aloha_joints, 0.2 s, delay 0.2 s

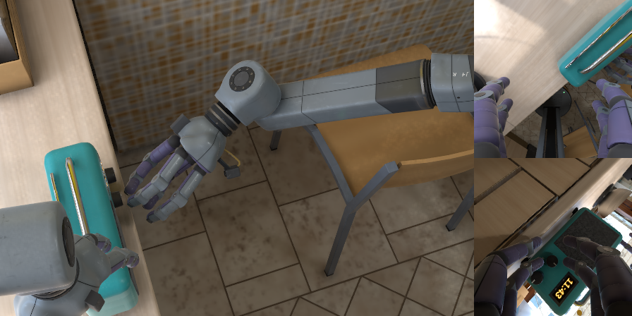R joints 73 72 -104 89 -8 45 29, 677 -228 948, 33 86 -38, -50 50 71, 37, tips 22 -28 176, 22 28 176, -22 28 176, -22 -28 176. L joints 91 23 -73 76 -93 107 -37, 620 -3 1125, 0 0 -100, 0 -100 0, 151, tips 22 88 176, 22 -88 176, -22 -88 176, -22 88 176. Torso joints 642. Camera 388 82 1961, 16 -40 -90, -89 -44 4
[1.589, 0.400, -1.274, 1.334, -1.628, 1.870, -0.643, 1.00, 0.022, 0.088, 0.176, 0.022, -0.088, 0.176, -0.022, -0.088, 0.176, -0.022, 0.088, 0.176, 1.271, 1.252, -1.808, 1.547, -0.135, 0.787, 0.507, 0.24, 0.022, -0.028, 0.176, 0.022, 0.028, 0.176, -0.022, 0.028, 0.176, -0.022, -0.028, 0.176, 0.642]

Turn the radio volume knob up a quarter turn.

[1.589, 0.400, -1.274, 1.334, -1.628, 1.870, -0.642, 1.00, 0.022, 0.088, 0.176, 0.022, -0.088, 0.176, -0.022, -0.088, 0.176, -0.022, 0.088, 0.176, 1.267, 1.236, -1.806, 1.538, -0.131, 0.781, 0.506, 0.25, 0.022, -0.028, 0.176, 0.022, 0.028, 0.176, -0.022, 0.028, 0.176, -0.022, -0.028, 0.176, 0.642]
